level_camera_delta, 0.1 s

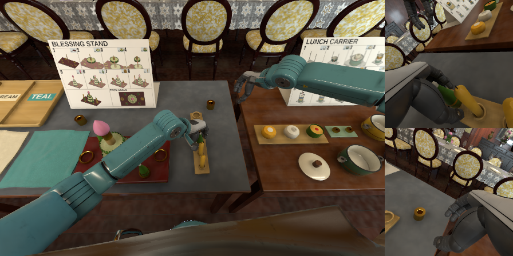R 185 456 481, -31 95 0, -2 0 100, 46, tips 15 17 124, 21 78 125, 4 77 125. L 30 564 332, 14 98 -10, -56 0 -83, 46, tips 15 -16 125, 21 -77 125, 4 -77 125. Base. Head -8 55. Camera 609, 0 82 57, 100 0 0

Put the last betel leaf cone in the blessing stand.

R500500500t500500499i500500500m500500500 L500500500500500500493t500494500i500505500m500505500 B500500500
